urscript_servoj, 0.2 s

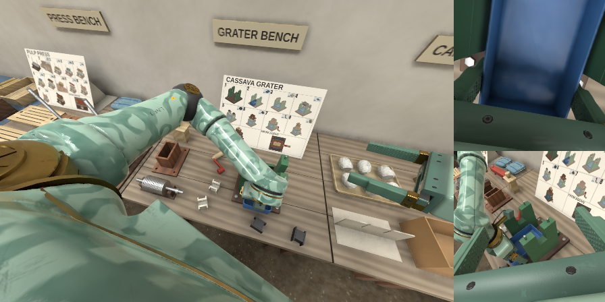R joints 33 31 -8 124 -118 91 -52, 444 -104 1079, 22 92 -34, 97 -25 -5, 110. L joints 85 18 -113 117 -155 96 97, 368 58 807, 23 7 -97, 30 -95 1, 94. Torso joints 309. Base. Camera 140 41 1338, 52 34 -79, 55 -84 0
servoj([0.5787, 0.5345, -0.1482, 2.1660, -2.0534, 1.5933, -0.9099]) # right
rq_move(0) # right
servoj([1.4903, 0.3143, -1.9782, 2.0411, -2.7083, 1.6685, 1.6886]) # left
rq_move(38) # left
set_torso([0.309])
set_base([0.000, 0.000, 0.0000])

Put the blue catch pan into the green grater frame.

servoj([0.5783, 0.5344, -0.1479, 2.1668, -2.0535, 1.5932, -0.9094]) # right
servoj([1.4606, 0.3085, -1.9922, 2.0159, -2.7347, 1.6501, 1.6965]) # left
rq_move(61) # left
